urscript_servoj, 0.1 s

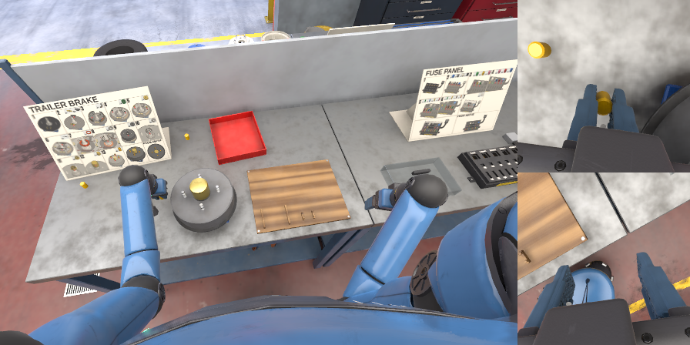R joints 43 -6 130 7 -109 -21, 345 -431 167, 26 -9 -96, -34 -94 0, 69. L joints 7 13 84 2 -82 -8, 572 273 44, 26 0 -97, -1 -100 0, 17. Torso joints 808. Base. Camera 99 -11 850, 53 -9 -84, -17 -99 0
servoj([0.7584, -0.1061, 2.2619, 0.1197, -1.8960, -0.3621]) # right
rq_move(68) # right
servoj([0.1304, 0.2251, 1.4717, 0.0348, -1.4338, -0.1377]) # left
rq_move(209) # left
set_torso([0.808])
set_base([0.000, 0.000, 0.0000])

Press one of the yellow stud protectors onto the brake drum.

servoj([0.7586, -0.1056, 2.2611, 0.1199, -1.8958, -0.3622]) # right
servoj([0.0851, 0.2356, 1.6185, 0.0235, -1.5931, -0.0895]) # left
rq_move(239) # left
set_base([0.000, 0.000, -0.0002])
